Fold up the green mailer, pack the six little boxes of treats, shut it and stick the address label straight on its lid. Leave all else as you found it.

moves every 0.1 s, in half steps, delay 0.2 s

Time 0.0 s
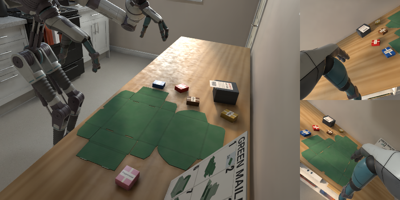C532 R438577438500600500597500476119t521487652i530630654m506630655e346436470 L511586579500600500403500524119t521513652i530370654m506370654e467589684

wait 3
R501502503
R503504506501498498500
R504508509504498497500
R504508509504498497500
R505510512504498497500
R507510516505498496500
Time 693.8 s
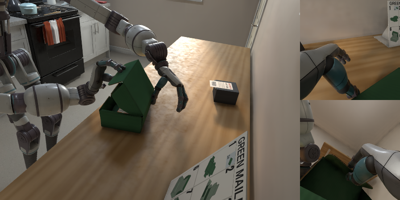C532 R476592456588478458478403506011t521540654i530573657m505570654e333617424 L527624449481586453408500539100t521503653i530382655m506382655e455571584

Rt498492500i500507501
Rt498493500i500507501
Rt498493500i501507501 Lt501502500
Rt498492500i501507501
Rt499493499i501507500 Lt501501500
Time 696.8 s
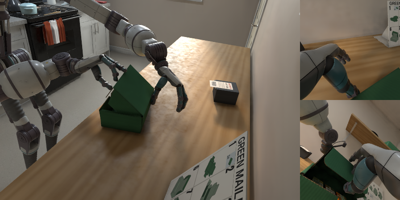C532 R469601457577551461553415492059t516513653i531616657m505570654e317615418 L527624449481586453408500539100t521502653i530382655m506382655e454571584

R500508500504498514500
R498510499505498516500i500498500
R498514499505500516500i500497501
R497516501503500515500
R497516501503498515500i500497501
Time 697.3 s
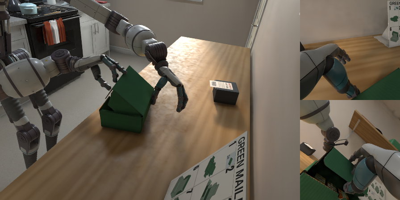C532 R468603458571560463561421490058t516513653i531615657m505568653e319614416 L527624449481586453408500539100t522502653i530382655m506382655e454571584

R497516501503498515500
R497518501502500513500
R496522503503500511500i501500500
R496524503503500511500i500502500e505494491 Lt500503500
R497524501501498510500i501503499
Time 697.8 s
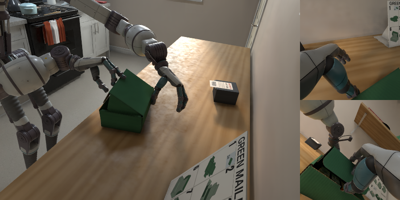C532 R466607458564568465569429489056t516513653i531613658m506566653e320613415 L527624449481586453408500539100t521502653i530382655m506382655e454571584

R498526499501498510500
R498530499i500497501
R500528500502500505500i499497501m500503502
R500520500 Lt500502499
R504512497i499497500m500503501
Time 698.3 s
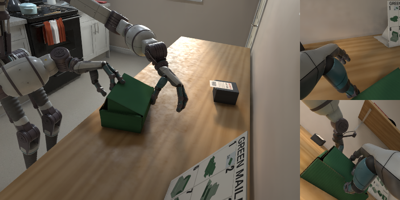C532 R464613458560572466574433488058t516513653i531617657m506565653e319613414 L526624449481586453408500539100t521503654i530382655m506382655e454571584

hold
hold
Ri501499500 Lt501503499
R504504497500500504500i502501500
R504500497502500517500i502503499
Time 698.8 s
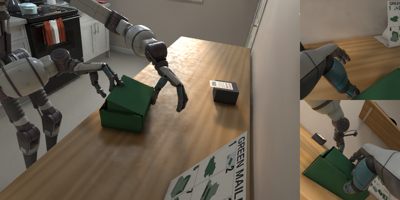C532 R464614459560573466574434488056t516513653i531615658m506564652e318613414 L527624449481586453408500539099t521501653i530382655m506382655e454571584

R504496497505500528500i502505499 Lt500505500
R504492497507500533500
R503494499508500536500e559480484
R504496500508500536500i500499500
R505500498506500535500i499497501 Lt501503499
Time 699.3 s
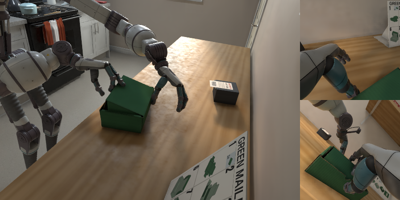C532 R463613458543585469586451486059t516513653i532620657m506564652e327610411 L527624449481586453408500539100t521503654i530382655m506382655e454571584

R505502498507500533500i499497501
R505502498508500532500i498497501
R505500498506500531500
R505502498504500530500
R505504498504500525500i500497501e546484503
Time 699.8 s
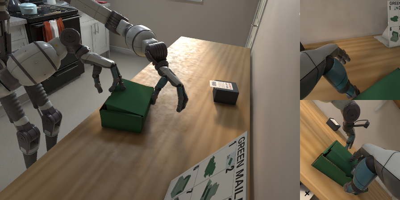C532 R463613459519595474596477484059t516513653i530617657m506568654e341606411 L527624449481586453408500539101t521503653i530382655m506382655e455571584

R505506498505500523500i502497501 Lt501501500
R505508498505500521500i503497501
R505510498504500518500
hold
Ri501500500 Lt501500500
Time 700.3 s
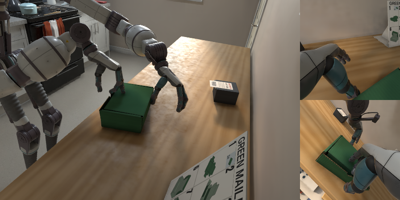C532 R464614458500597478599496484058t516513653i532614658m506568654e350604413 L526625449481586453408500539102t522504653i530382655m506382655e455571585

Ri500502500 Lt500499500
Ri500504499
R499500502i499504499 L502498501t500497500i500502500m500502500
R500484500i498498500 L509486500t500494500i500505500m500505500
R502466496i499497501 L519470503t499491500i500508500m500508500e510478499
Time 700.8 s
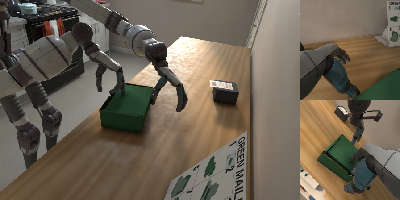C532 R463614458499598478599498484059t516513653i531616657m506568654e351603413 L526624449481586453408501539100t522502653i530382655m506382655e455571585

R506452489502494501500t500499500i499499500 L527458513502498496500t499490500i500510500m500510500
R508450482504484502500i500507499 L532456525502496492500t500490500i500510500m500511500
R516460467505476503500 L533458539504492484500t500489500i500510500m500511500
R525470459507472504500t500499500i500507498 L535458549505490475500t500489500i500510500m500511500
R529480456507470504500i500507498 L531466551505488471500t500489500i500511500m500510500
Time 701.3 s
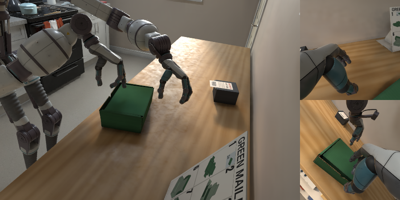C532 R466604455500598480600499494061t516512653i530620657m506568654e353598408 L534614454488588454407506536070t521487653i530397655m506398655e457566588

R528484458508468502500 L528476552506486472500t500491500i500511500m500510500e494502545
R528488458508470502500i500502499 L528484552506486472500t500491500i500505500m500505500
R527488460510470503500i500501500 L529488548505488471500t500498500i500505500m500505500
R526490462510468503500i499500500 L527498547505488471500t500498500
R527490463508468502500 L525502546507488470500t500501500i500501500m500501500
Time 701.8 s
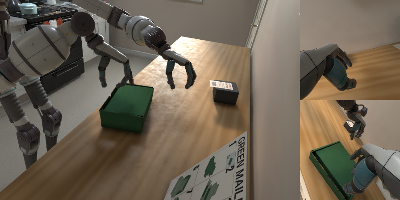C532 R473599444501599486597502523065t516512653i530626655m506568654e353590400 L544607468517590459408529526043t521474653i530410655m506411655e455567599

R527490463508470502500i500502499 L526504548507486470500t500495499i500503499m500502499
R527490460508470502500i500502500 L524506547506486469500t500498500i500501500m500501500e478530520
R525490459508470502500i501500500 L524508547505486471500t500498500i500502500m500501500
R526490457508470502500i500498501 L523506545507486470500t500495500i500504500m500502500
R530492455507470504500i500499500 L525506546507486470500t500499500i500501500m500499500
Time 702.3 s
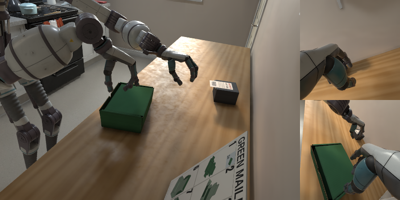C532 R481596433502600494585502553065t516512653i530627654m506568654e357583396 L552607483548582469418555517037t521471653i530414654m506413654e449575606

R532492454507472504500i500501500 L527508547506486469500t500501500i500498500m500499500
R529492459506476501500i500503499 L531508547506488469500e478528506
R525494468504482500500i500503499 L532512545506488469500
R513496480i500503499 L539516545506486469500
R504500493 L542528539506486472500e486530476
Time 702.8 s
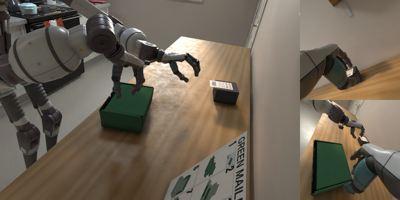C532 R487594423501600500572500569065t516512653i530627655m506568654e366576396 L560607495570568479433573512038t521471653i530413654m506413654e443583608

R500502500499500502500 L544534529506488473500
L540536522504490477500
L533536514502492483500
L527528513502494488500
L515514506
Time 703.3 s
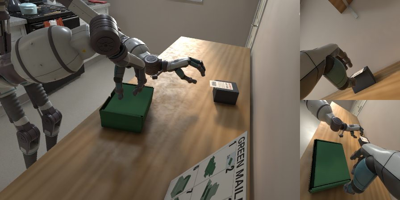C532 R488594422500600500571500570066t516512653i530628654m506568654e367575396 L572615503585552489449585509038t521471653i530413654m506413654e441589600

L505506503501498498500
hold
hold
L516506495
L535512490
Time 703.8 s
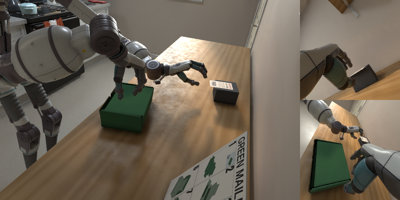C532 R488594423500600500571500570066t516512653i530628654m506568654e367575396 L574616504586550491451587509038t521471653i530413654m506413654e441589597

R501500498 L546514487e519484453
L543514487
L542508491
L536506492
L530502496
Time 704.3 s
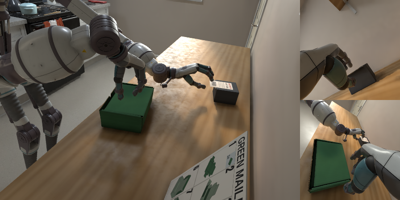C532 R488594422500600500571500570066t516512653i530628654m506568654e367575396 L585620500586550491451587509038t521471653i530413654m506413654e445586585

L521500495
L512500500
hold
hold
hold
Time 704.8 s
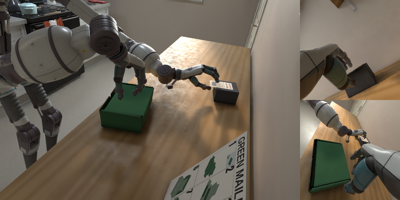C532 R488594422500600500571500570066t516512653i530628654m506568654e367575396 L590620500586550491451587509038t521471653i530413654m506413654e447584580

Lt500497500i500503500m500503500
Lt500496500i500504500m500505500
Lt500496500i500504500m500505500
Lt500497500i500504500m500505500
Lt500497500i500504500m500505500
Lt500497500i500504500m500505500
